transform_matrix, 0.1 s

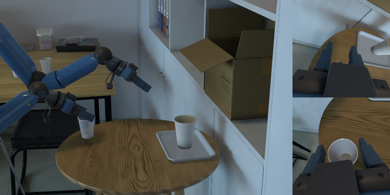R 475 -78 877, 77 27 -57, 33 -94 0, 78. L 732 14 939, 77 -16 -62, 1 -97 26, 40. Camera 411 -1887 1596, 16 93 -34, 99 -17 -1
right matrix: 0.542 0.328 0.773 0.475 0.186 -0.945 0.271 -0.078 0.819 -0.003 -0.573 0.877; gripper: 0.078
left matrix: 0.639 0.011 0.769 0.732 0.208 -0.965 -0.159 0.014 0.741 0.261 -0.619 0.939; gripper: 0.040

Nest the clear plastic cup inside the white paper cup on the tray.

right matrix: 0.542 0.329 0.773 0.476 0.185 -0.944 0.271 -0.077 0.820 -0.004 -0.573 0.874; gripper: 0.076
left matrix: 0.638 0.011 0.770 0.732 0.208 -0.965 -0.159 0.014 0.741 0.261 -0.619 0.939
